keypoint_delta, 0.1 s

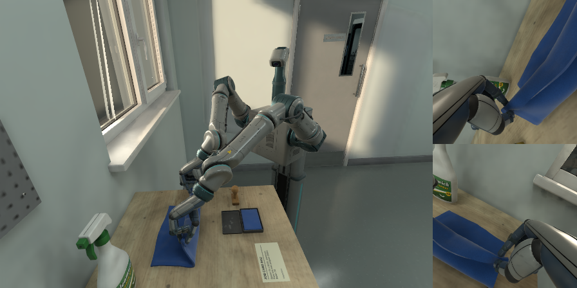R -124 499 658, 0 97 -26, -100 -1 -2, 0, tips 17 32 123, 20 49 118, 6 36 87, -8 31 78, -18 32 70. L -116 499 430, 2 87 -49, 100 -1 2, 0, tips 19 -41 121, 21 -58 121, 7 -36 87, -8 -31 78, -18 -32 70. Camera 1497, -2 42 91, 100 5 0

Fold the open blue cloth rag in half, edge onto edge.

R475526495499500499499500500t500503499i500496498m500501500r500500500l501500500 L482526494498500501498500501t501490496i499514495m500500500r500500500l501500500
